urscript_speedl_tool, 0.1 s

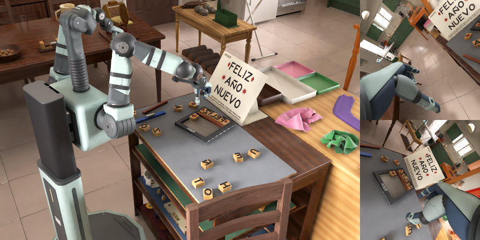R 93 830 1399, 0 100 0, 51 0 86, 30, tips 12 10 105, 13 68 105, 6 36 62, -8 34 55. L -310 778 1862, 0 100 0, -72 0 -70, 60, tips 13 11 103, 13 -88 104, 5 -37 62, -8 -34 55. Base. Camera 1108, 0 55 83, 100 0 0

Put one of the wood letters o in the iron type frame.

speedl(in_tool([-0.011, -0.003, 0.003, 0.00, 0.00, 0.00]), a=5) # right
rq_move(159) # right
set_thumb([0.000, 0.000, 0.000]) # right
set_index([0.000, 0.000, 0.000]) # right
set_middle([0.000, 0.000, 0.000]) # right
set_ring([0.000, 0.000, 0.000]) # right
speedl(in_tool([0.012, 0.000, -0.004, 0.00, 0.00, 0.00]), a=5) # left
rq_move(64) # left
set_thumb([0.000, 0.000, 0.000]) # left
set_index([0.000, 0.000, 0.000]) # left
set_middle([0.000, 0.000, 0.000]) # left
set_ring([0.000, 0.000, 0.000]) # left
set_base([-0.010, -0.118, -0.40])
